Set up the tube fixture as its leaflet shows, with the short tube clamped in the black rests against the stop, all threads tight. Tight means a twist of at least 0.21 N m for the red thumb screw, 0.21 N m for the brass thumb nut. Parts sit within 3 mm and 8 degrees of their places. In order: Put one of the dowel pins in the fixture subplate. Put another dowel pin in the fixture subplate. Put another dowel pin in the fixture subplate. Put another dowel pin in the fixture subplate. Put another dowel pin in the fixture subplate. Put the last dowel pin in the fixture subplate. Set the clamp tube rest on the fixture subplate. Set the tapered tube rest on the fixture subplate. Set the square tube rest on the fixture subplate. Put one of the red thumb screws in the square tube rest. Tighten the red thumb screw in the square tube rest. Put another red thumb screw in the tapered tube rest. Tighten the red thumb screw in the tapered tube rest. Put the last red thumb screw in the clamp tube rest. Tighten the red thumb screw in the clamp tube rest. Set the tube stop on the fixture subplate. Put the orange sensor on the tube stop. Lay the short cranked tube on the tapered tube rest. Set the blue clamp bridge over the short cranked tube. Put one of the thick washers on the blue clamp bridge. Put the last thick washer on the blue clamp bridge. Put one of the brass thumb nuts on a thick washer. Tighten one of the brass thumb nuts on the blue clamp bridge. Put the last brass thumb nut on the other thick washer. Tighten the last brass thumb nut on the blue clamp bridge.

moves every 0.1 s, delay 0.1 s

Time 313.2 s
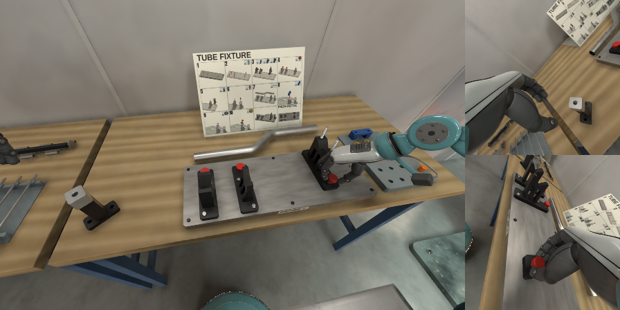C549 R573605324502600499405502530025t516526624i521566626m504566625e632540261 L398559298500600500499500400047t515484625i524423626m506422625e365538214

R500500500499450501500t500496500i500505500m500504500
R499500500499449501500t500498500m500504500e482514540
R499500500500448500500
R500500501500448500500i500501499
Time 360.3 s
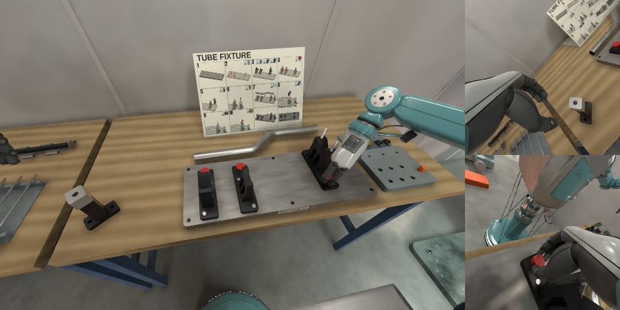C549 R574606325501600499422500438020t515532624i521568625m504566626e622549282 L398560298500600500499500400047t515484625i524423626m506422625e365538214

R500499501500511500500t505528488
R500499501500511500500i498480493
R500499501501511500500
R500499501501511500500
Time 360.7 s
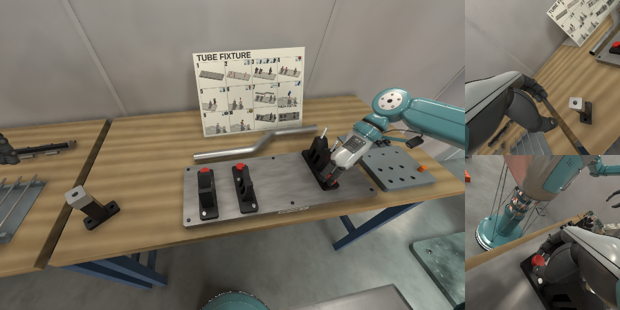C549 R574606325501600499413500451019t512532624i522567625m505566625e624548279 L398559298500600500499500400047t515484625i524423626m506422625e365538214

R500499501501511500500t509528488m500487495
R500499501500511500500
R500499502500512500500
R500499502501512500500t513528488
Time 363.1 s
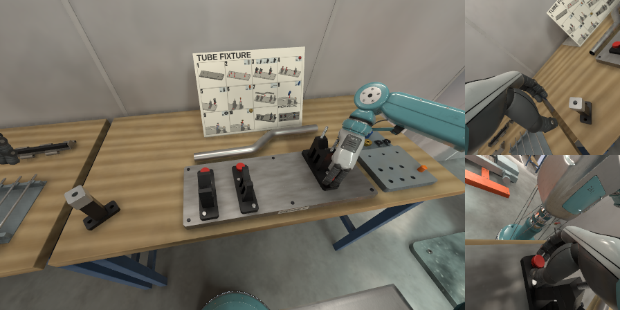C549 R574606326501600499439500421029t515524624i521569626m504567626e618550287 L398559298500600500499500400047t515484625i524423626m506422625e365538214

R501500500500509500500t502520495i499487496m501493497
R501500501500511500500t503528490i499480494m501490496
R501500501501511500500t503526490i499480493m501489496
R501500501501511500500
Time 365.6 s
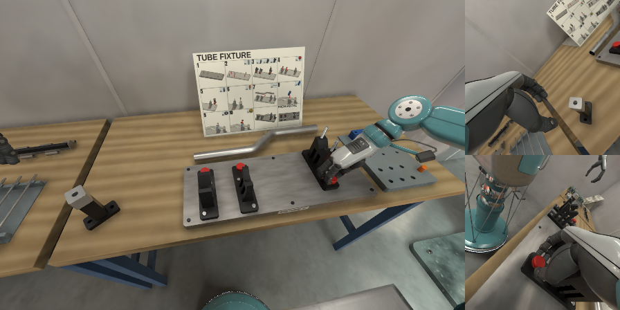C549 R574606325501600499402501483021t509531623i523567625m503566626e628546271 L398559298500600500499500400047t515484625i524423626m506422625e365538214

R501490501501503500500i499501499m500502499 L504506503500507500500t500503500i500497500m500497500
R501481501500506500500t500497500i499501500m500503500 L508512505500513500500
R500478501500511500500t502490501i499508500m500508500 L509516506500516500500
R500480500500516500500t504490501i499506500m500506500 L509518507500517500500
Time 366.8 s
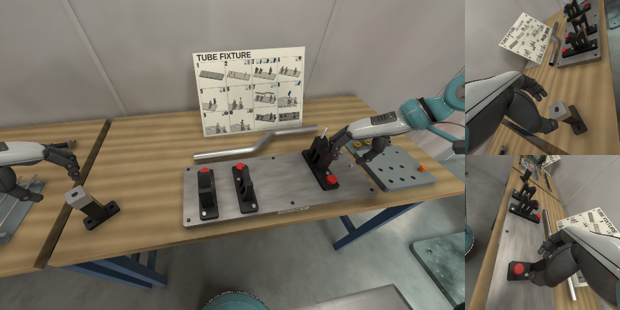C549 R575583326501600500411501545040t515519624i521574625m504574625e633536256 L407581304500600500436500423053t515487625i524420626m506420625e364536221

R501481501500518501500 L503512502500509500500
R501481501500518500500
R500481500500518500500
R500481500500518500500
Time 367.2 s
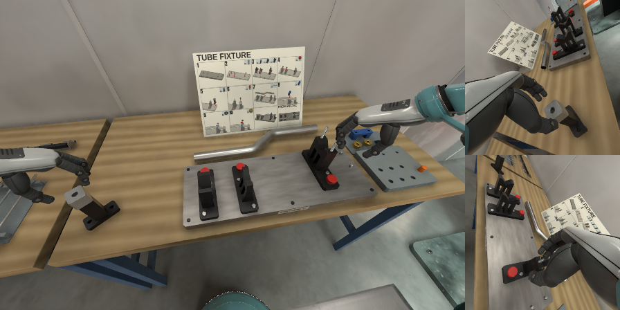C549 R575576327500600500424500565040t515519624i521574625m504574625e633535253 L408584305500600500430500429053t515487625i524420626m506420625e364535222

R501482501500518500500
R501482501500518500500
R500481501500518500500
R500481501500518500500
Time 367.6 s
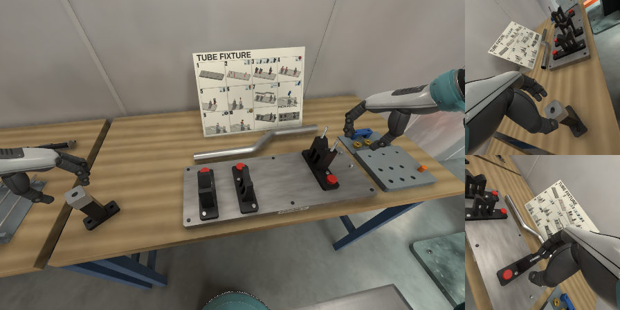C549 R575568327500600500444500583040t515519624i521574625m504574625e634534252 L408584305500600500430500428053t515487625i524420626m506420625e364536222

R500481501500518500500
R501482501500517500500
R500489501500511500500
hold
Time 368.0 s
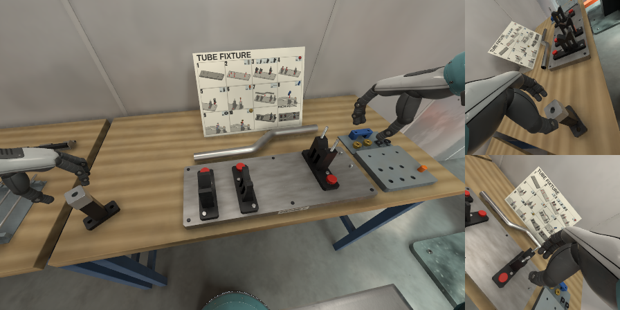C549 R575560327500600500467500594040t515519624i521574625m504574625e633534255 L408584305500600500430500428053t515487625i524420626m506420625e364536222

R500500500
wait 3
L501500500
hold
hold
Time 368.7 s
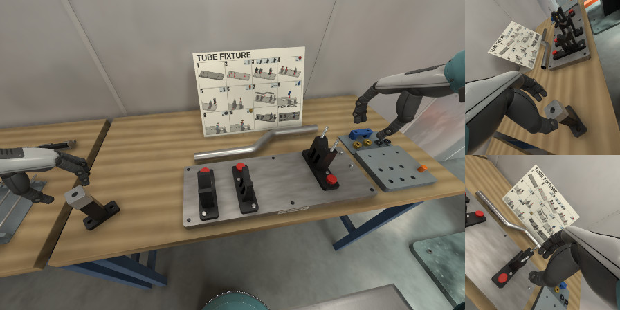C549 R575560327500600500468500595040t515519624i521574625m504574625e633534256 L408584305500600500430500428053t515487625i524420626m506420625e364535222

hold
L501510500500501500500
L501519501t500496500i500503500m500503500
L500523501t500494500i500505500m500505500
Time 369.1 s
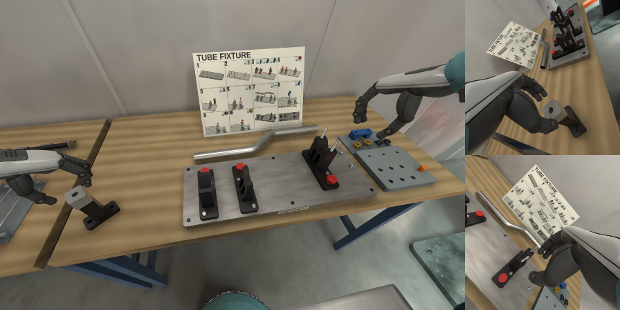C549 R575560327500600500468500595040t515519624i521574625m504574625e633534256 L409587305500600500430500429052t515487625i524420626m506420625e364536223

L500522500i500505500
L500514500t500495500i500506500m500505500
Lt500496500i500506500m500505500
L500500500t500496500i500506500m500505500
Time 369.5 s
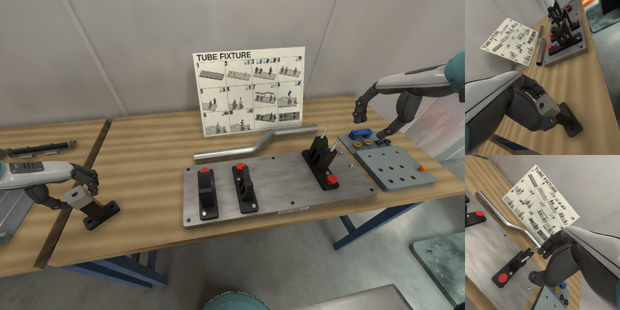C549 R575560327500600500468500595040t515519624i521574625m504574625e633534256 L409594305500600500430500429040t515480625i524427626m506426625e364537223

Lt500496500i500506500m500505500
Lt500499500i500502500m500505500
Lt500499499i500503499m501500500
Lt501489497i499507498m500503498
Lt502479495i499511497m500508497
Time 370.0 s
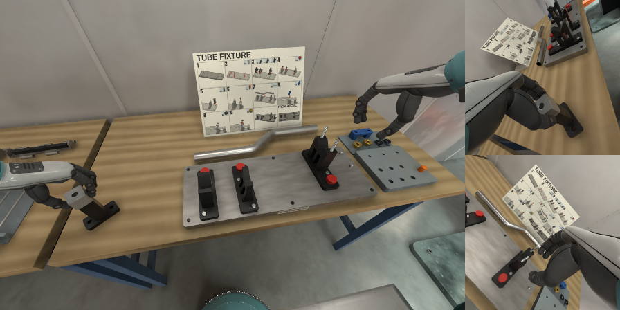C549 R575560327500600500468500595040t515519624i521574625m504574625e633534256 L409594305500600500430500429034t515479625i524430626m506430626e364537223

L500497500t502473492i498514496m499512496
L500484500
L500468500i498515496
L500457500
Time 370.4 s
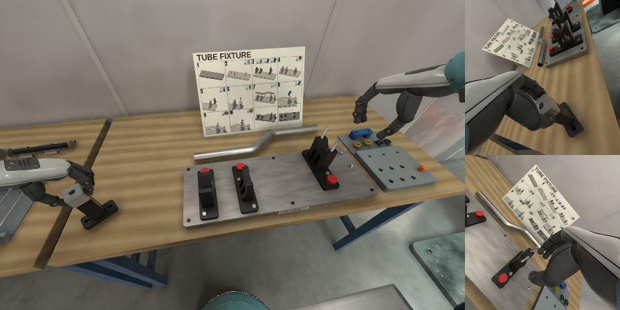C549 R575560327500600500468500595040t515519624i521574625m504574625e633534256 L408588305500600500430500429031t515476624i524431626m506431625e364536223

L500450500
L500448500
L501450500
L501455500
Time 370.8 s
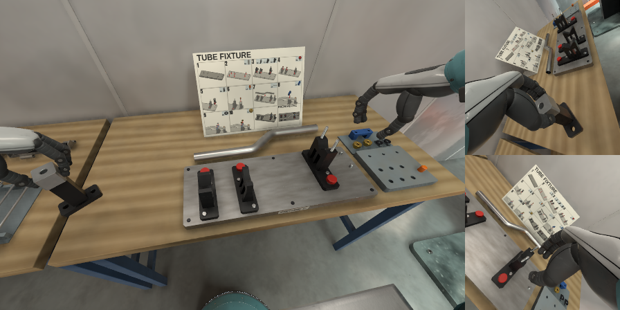C549 R575560327500600500468500595040t515519624i521574625m504574625e633534256 L408569305500600501430500429031t515476624i524431626m506431625e365534223

L500462500
L500477500499500500500e502489504
hold
hold
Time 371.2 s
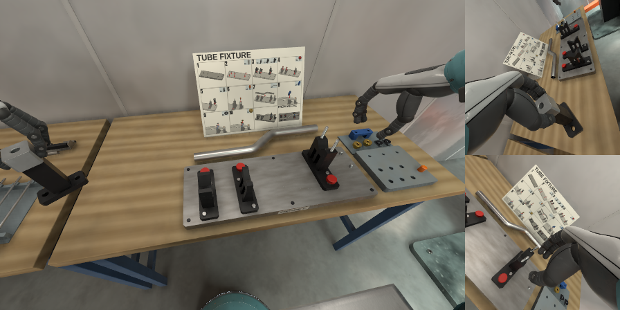C549 R575560327500600500468500595040t515519624i521574625m504574625e633534256 L408556305500600500430500429031t515476624i524431626m506431625e365529226

hold
hold
B500499500
B499495502
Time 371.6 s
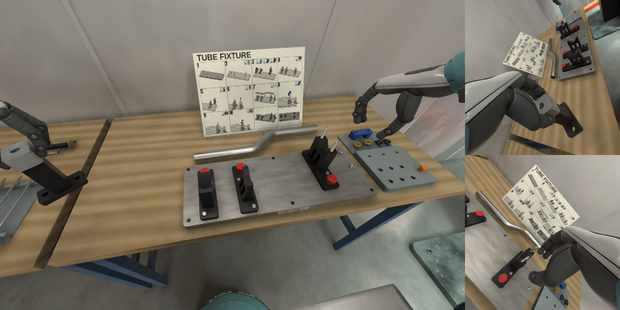C549 R575560327500600500468500595040t515519624i521574625m504574625e633534256 L408557305500600500430500429031t515476624i524431626m506431625e365529226

Lt504474493 B498486506
L502498500 B497476510
B496467513
B495459516
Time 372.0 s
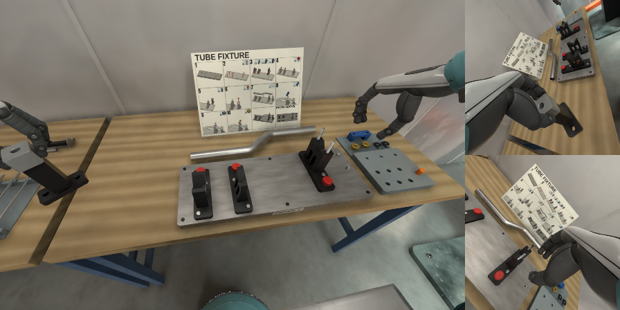C549 R575560327501600500468500595040t515519624i521574625m504574625e632534255 L409557305500600500430500429031t515476624i524431626m506431625e364529227

B494452519
B493445522
B493440524
B493437525
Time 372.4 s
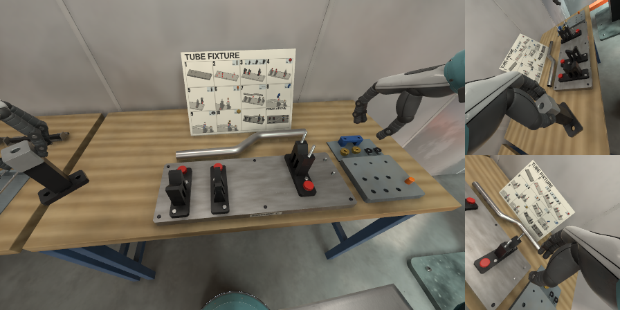C549 R575560327501600500468500595040t515519624i521574625m504574625e630534255 L409557305500600500430500429031t515476625i524431626m506431625e362529227

B493435526
B492434526
B492435526
B493438525
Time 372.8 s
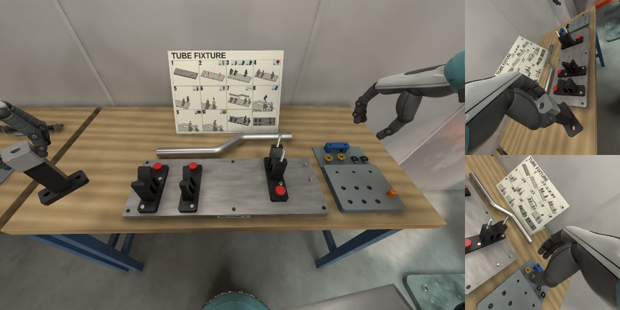C549 R575560327500600500468500595040t515519624i521574625m504574625e630534255 L409557305500600500430500429031t515476625i524431626m506431625e361529227

B493441524
B494446522
B494452519
B495459516
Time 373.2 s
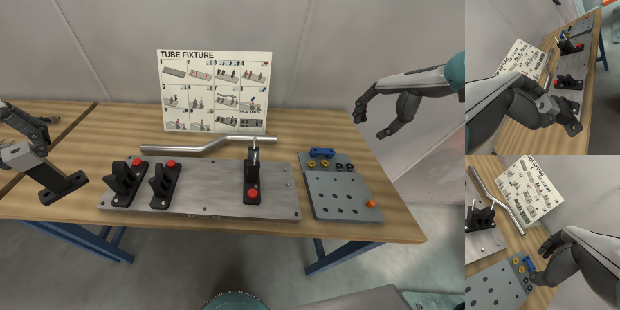C549 R575560327500600500468500595040t515519624i521574625m504574625e630534255 L409556305500600500430500429031t515476625i524431626m506431625e362529227

B496467513
B497477510
B498486506
hold
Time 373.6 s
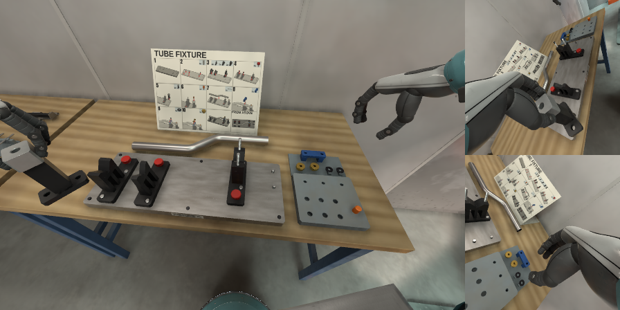C549 R575560327500600500468500595040t515519624i521574625m504574625e632534256 L409556305500600500430500429031t515476625i524431626m506431625e364528226

hold
L501498500 B500500500
L511491502500498500500
L525483505500496500500t502474492
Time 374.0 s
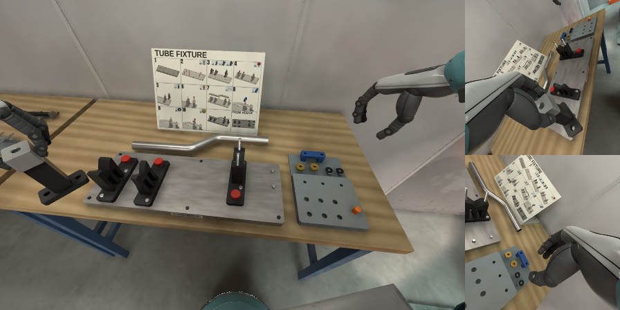C549 R575560327500600500468500595040t515519624i521574625m504574625e633534256 L409556305500600500430500429031t515476625i524431626m506431625e365528226

L537479508500495500500
L544479510500494500500
L549481510500494500500e512471528
L551482510501493500500e516467528
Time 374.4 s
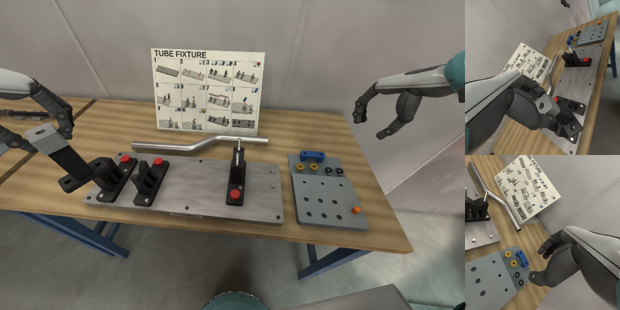C549 R575560327500600500468500595040t515519624i521574625m504574625e633534256 L428547309500600499437499423031t515476625i524431626m506431625e369517238

L551484510501493500500e519468529
L551485511500493499500e523468530
L551487511500494499500e528468530
L552489511501494499500e532468529
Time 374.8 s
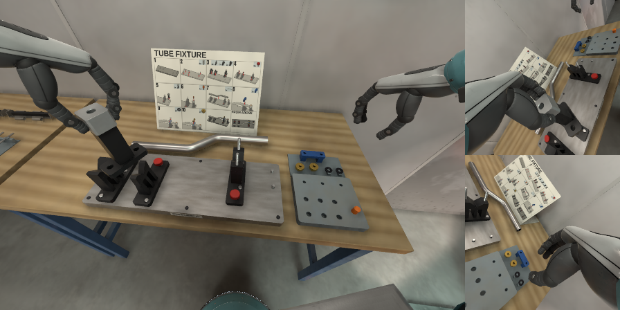C549 R575560327500600500468500595040t515519624i521574625m504574625e633534256 L451541313500600499445499417031t515476625i524431626m506431625e379503251

L552491511501493500500e536470528
L552492510501493500500e540472527
L552494511500493499500e543475525
L552496511500493499500e546478523
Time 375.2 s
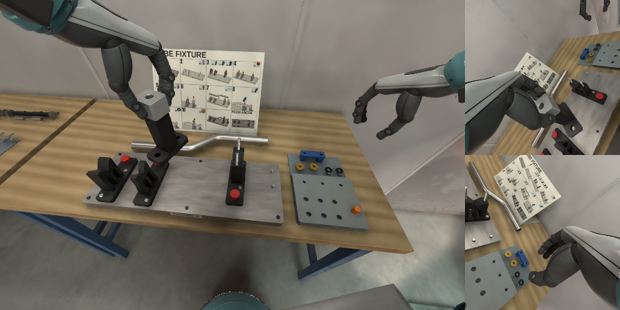C549 R575560327500600500468500595040t515519624i521574625m504574625e633534256 L470539317499600500453499412031t515476625i524431626m506431625e392493260

L552499511501494499500e549482522
L552502511501494500500e551486520
L552506511501493500500e553490518
L551510511501493500500e553495517
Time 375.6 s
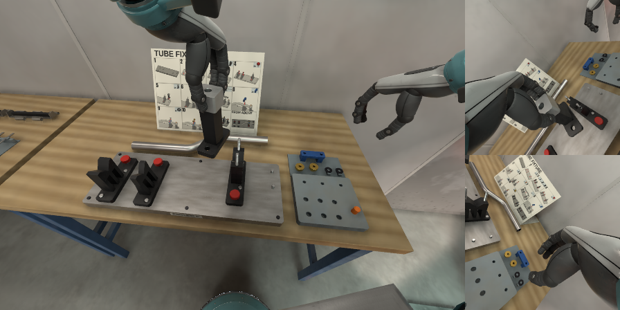C549 R575560327500600500468500595040t515519624i521574625m504574625e633534256 L493539322499600500461499408031t515476625i524431626m506431625e414485269

L549514511500493499500e553500515
L547519510500493499500e551506515
L544526510501494500500e545518520
L540532509501494500500e537531526
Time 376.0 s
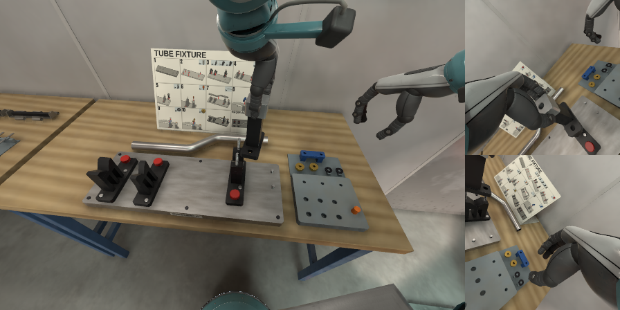C549 R575560327500600500468500595040t515519624i521574625m504574625e633534256 L515547326500600500471499404031t515476625i524431626m506431625e437485276

L533539508501493499500e531539527
L527543507501493499500e526543525
L520547505501494500500e521547523
L514548503500494500500e515549520
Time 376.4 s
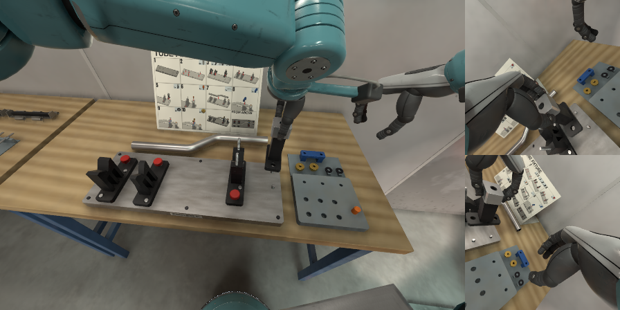C549 R575560327500600500468500595040t515519624i521574625m504574625e633534256 L529564329500600500481500402031t515476625i524431626m506431625e452501287

L507544502500495500500e508545516
L502535501501496500500e504538511
L500520500501497500500e500524506
Le499509502
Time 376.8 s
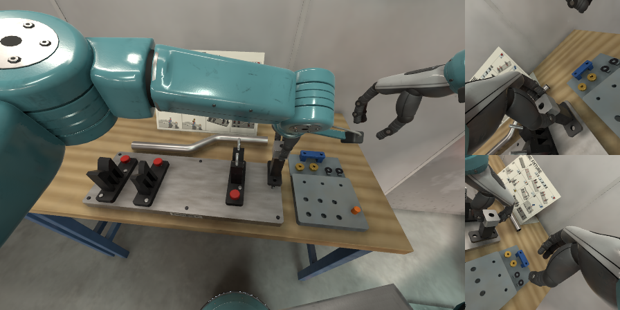C549 R575560327500600500468500595040t515519624i521574625m504574625e633534256 L532582330500600500488500401031t515476625i524431626m506431625e456520294

hold
hold
hold
L500499499
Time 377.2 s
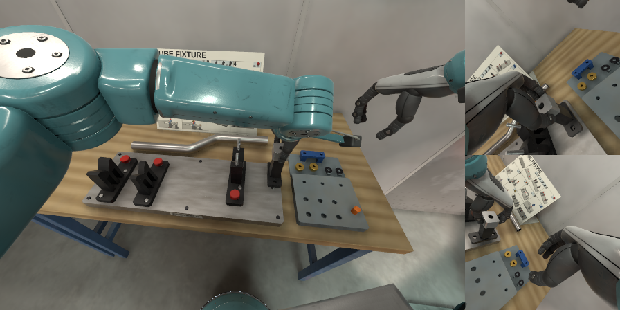C549 R575560327500600500468500595040t515519624i521574625m504574625e633534256 L532582330500600501488501401031t515476625i524431626m506431625e456523295

L500500500499500500500
L500501501
L500504501498500500500e501509502
L500508500e500514503
L500510500e499512502
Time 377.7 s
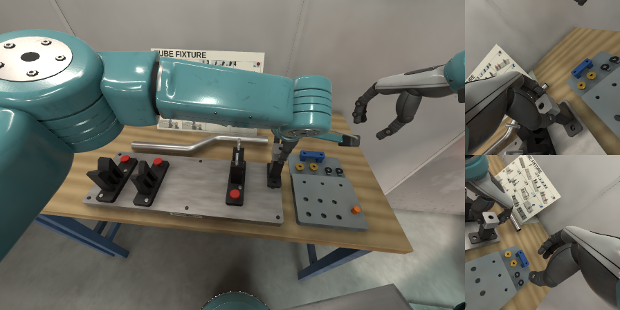C549 R575560327500600500468500595040t515519624i521574625m504574625e633534256 L532584330500600499488499401031t515476625i524431626m506431625e456524295

L500510500e500512502
L500507499e500511502
Le501505501
L500500500
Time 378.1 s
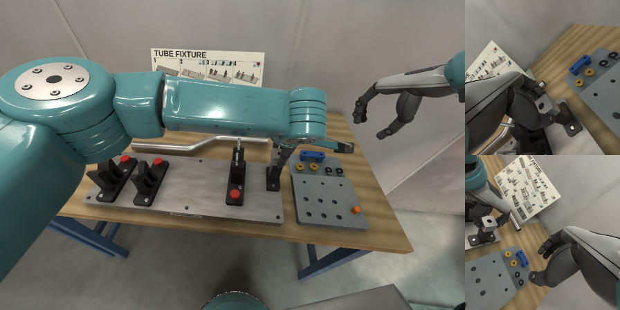C549 R575560327500600500468500595040t515519624i521574625m504574625e633534256 L532587330500600498488498401031t515476625i524431626m506431625e456529296

hold
hold
Rt500499501i500502501
Rt500493502i501509502m500505501
Rt500482502i501520502m501516502
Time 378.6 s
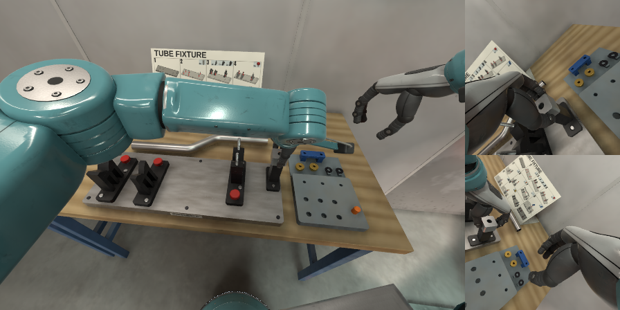C549 R575560327500600500468500595042t514518625i521576626m504574625e633534256 L532588330500600499488498401031t515476625i524431626m506431625e456530296

Rt501474499i502523500m501525501
Rt501477497i502521497m502525499
Rm501517498
hold
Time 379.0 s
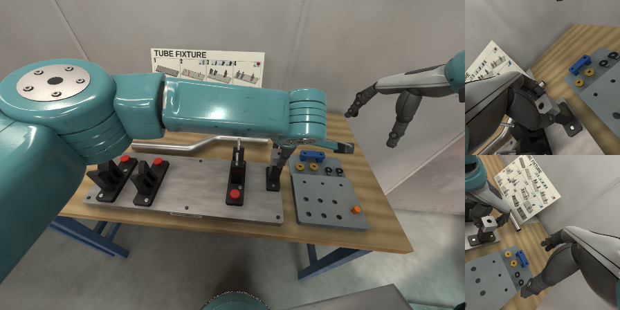C549 R575560327500600500468500595095t515492624i523603625m506602627e633534256 L532588330500600499488499401031t515476625i524431626m506431625e456530296

hold
hold
L500501500t501486497i499507498m500506498
Lt501500500i500501500m500501500e500507501
Lt500501500i500499500m500499500
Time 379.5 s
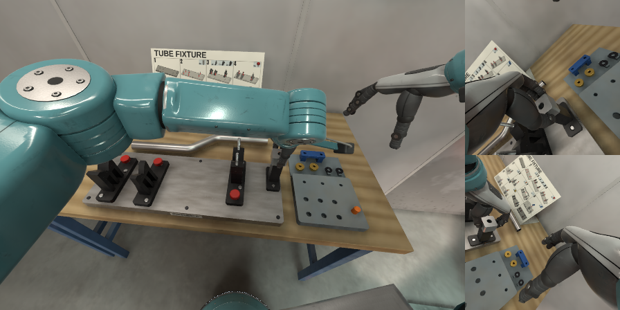C549 R575560327500600500468500595096t515488623i524606624m506606625e633534256 L532588330500600499488499401031t515477625i524431626m506431625e456530296

R500501499500499500500t500506501i500497501m500497500 L500499500t500501500i500498500m500498500e500508501
R502503495500495500500t500512501i500492501m500492500 L500486500t500501500i500498500m500498500e499505501
R503506491500491500500t500515501i500489501m500488500 L496472499t500502500i500497500m500497500
R504511489500489500500t500512500i500488500m500488500 L480468495t500508500i500492500m500492500
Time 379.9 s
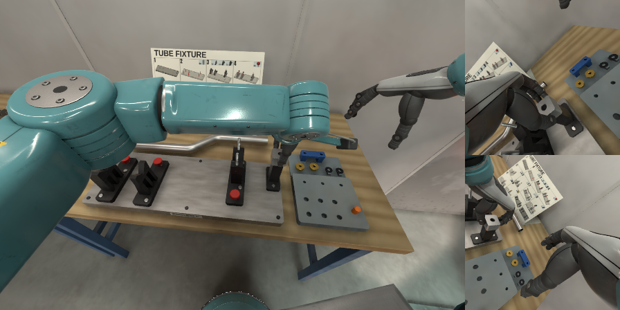C549 R576560326500600500463500593088t515497624i524599626m506601625e633534254 L532584330500600498488498401036t515479625i524429626m506428625e456532296

R504515489500488500500t500511500i500490500m500488500 L463471491500499501500t500509500i500491500m500491500
R503517489500487500500t500513500i500489500m500488500 L451478490500498500500t500506500m500494500
R504517490500487500500t500514500i500489500m500488500 L447483489e449488498
R504518490500487500500t500512500i500490500m500488500 L446486489500499500500
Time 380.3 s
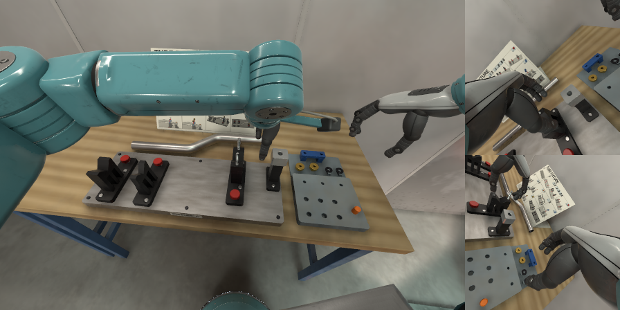C549 R578568320500600500445500583053t515515625i524583626m506583626e634531244 L512572326500600499490499401053t515487625i524420626m506420625e436526297

R504518490500488500500t500509500i500489500m500488500 L446488489500499501500
R504518490500488500500t500500499i500498500m500498500 L445490489
R504518490500487500500t500510498i500493499m500494499 L444491490499499501500
R503518490500487500500t500502500i500495500m500495500 L444491490499498500500e449498478
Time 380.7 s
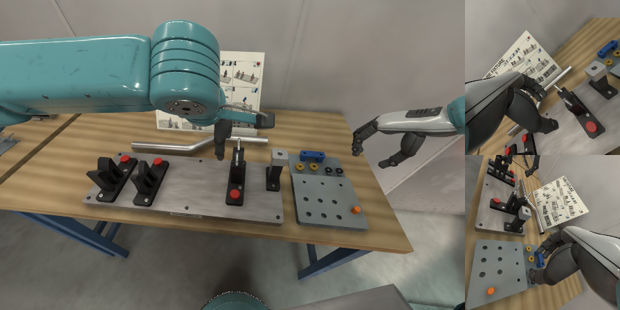C549 R579575317500600501432500573039t516521624i524575626m506575626e634530240 L492567322500600500491500400053t515487625i524419626m506420625e419525294

R503518491499487500500t500506499i500494499m500495499 L445492491e449498473
R504518491499487500500t501516496i499490498m500490497 L444493491499499501500e450501469
R504518491500488500500t500501500i500498500m500498500 L444493491499499501500
R504518491500488500500t500506499i500496499m500496499 L445493490
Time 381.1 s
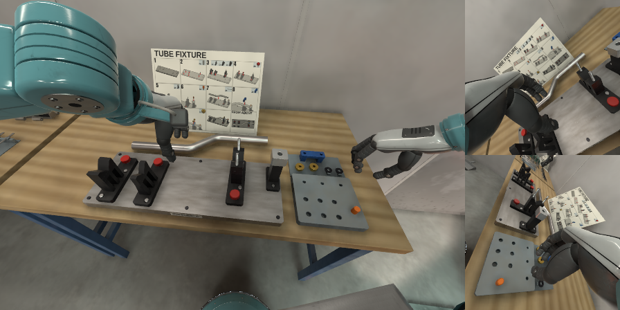C549 R580583313500600500419500559017t516534622i523565624m506566624e634530237 L468564318500600500493500400053t515487625i524419626m506420625e396525283

R503518490500487499500t499490503i501504501m500504502 L445493489500499500500
R503518491500487499500 L445494489500498500500
R503519491500487500500 L445494489
R503519492500487500500 L446495488500499501500
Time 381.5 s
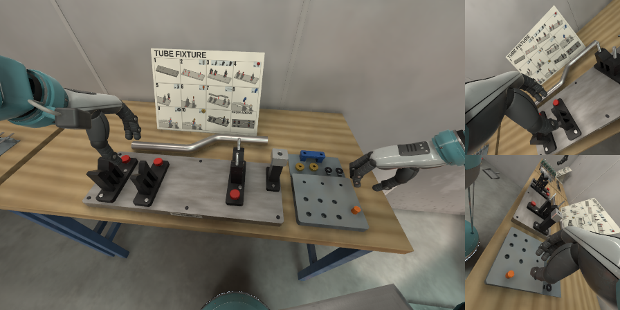C549 R582591309500600501409500542027t515526624i524568625m506568625e634530237 L444561314501600500495500400053t515487625i524419626m506420625e378528264

R503519492500487500500 L446495486500499501500
R503519492499488500500 L446496483500498500500
R503518493499488499500 L447497482
R503518494500488499500 L448498480
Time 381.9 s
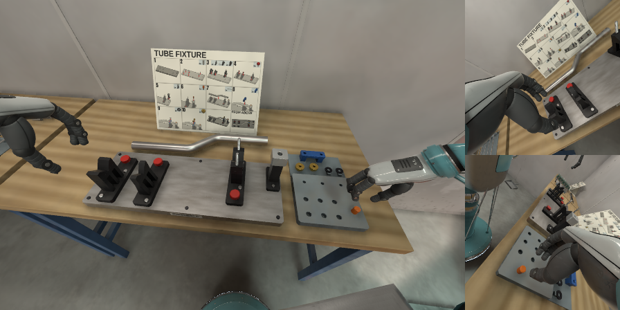C549 R583599305500600500403500524029t515525625i524569625m506569625e634532239 L420559308501600500496500400053t515487625i524419626m506420625e367532240

R502517495500489500500 L449499479499499501500
R501510497500493500500 L457502481
R500503499 L467504485500499500500
L482504491
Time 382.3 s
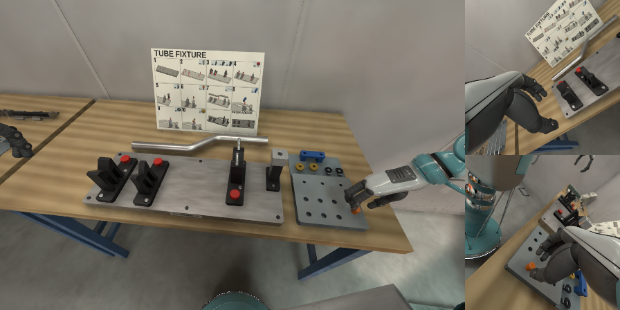C549 R584605303500600500401500511029t515525625i524569625m506569625e634533243 L399559299500600500498500400053t515487625i524419626m506420625e365535214

L494502497
hold
hold
R500500500
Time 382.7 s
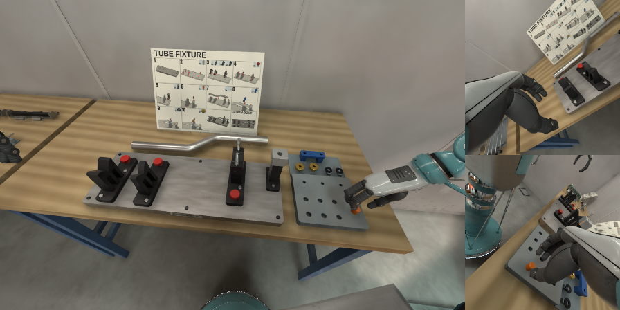C549 R584604303500600500401500511029t515525625i524569625m506569625e634533243 L397560298500600500498500400053t515487625i524419626m506420625e365536212

hold
R500503500
R501509500
R501513500500501499500t500508500i500495500m500495500
R501514499
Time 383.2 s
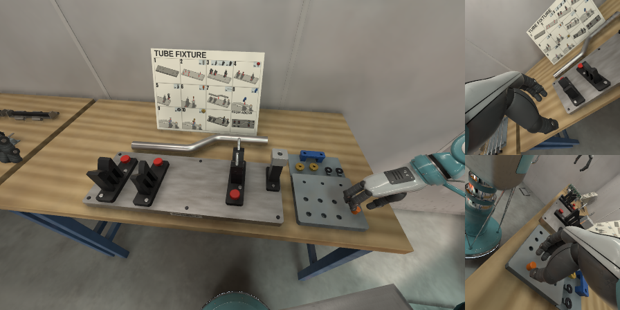C549 R584606303500600500401500511029t515525625i524569625m506569625e634533243 L397560298500600500498500400053t515487625i524419626m506420625e365536213

R500511499i500495500m500495500
R500505500t500506500i500495500m500495500
Rt500505500i500495500m500495500
Rt500506500i500495500m500494500
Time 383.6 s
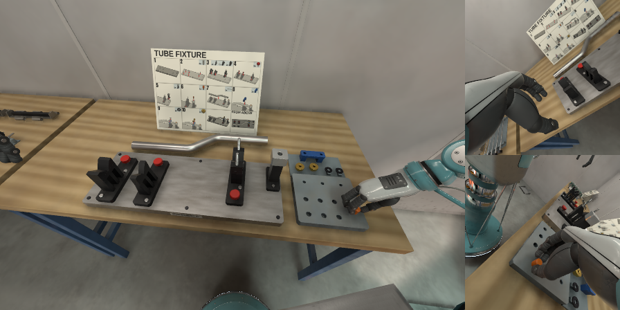C549 R584611303501600500401501512013t515534625i524562625m506562626e634534244 L397560298500600500498500400053t515487625i524419626m506420625e365535213

Rt500501499i500495500m500494499
Rt500503499i499498500m500498499
Rt501508497m500498498
Rt501513496i499498498m500497498
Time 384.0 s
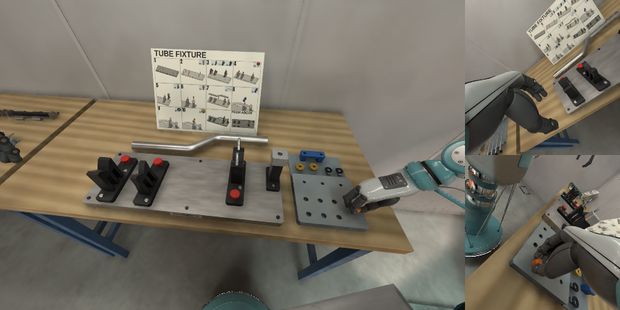C549 R584611303501600500401501512010t515534625i524559626m506559626e634534244 L397560298500600500498500400053t515487625i524419626m506420625e365535213

Rt501514496i499495498m500495498
R500495500m500494498
R500485500
R494475503t500511496
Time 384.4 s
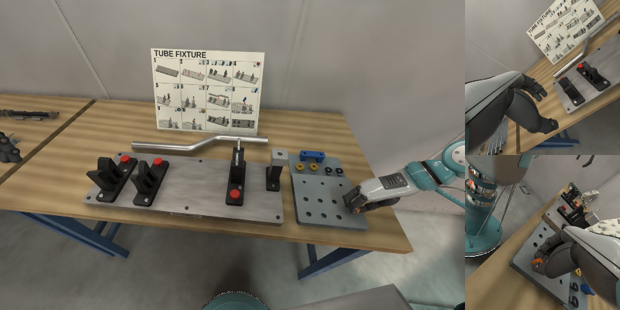C549 R584610303501600500401501512008t515537624i524560625m506560626e634534244 L397560298500600500498500400053t515487625i524419626m506420625e365535213

R484467508
R473465513
R467466516
R463469517
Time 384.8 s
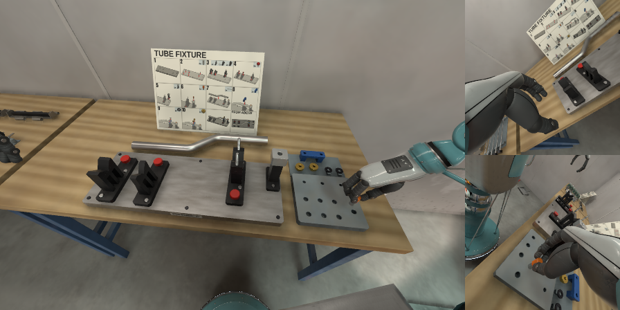C549 R578597306501600500401501512008t515537624i524559626m506560626e634534246 L397560298500600500498500400053t515487625i524419626m506420625e365536213

R462470518
R461471519
R461472520
R460474520e483505546
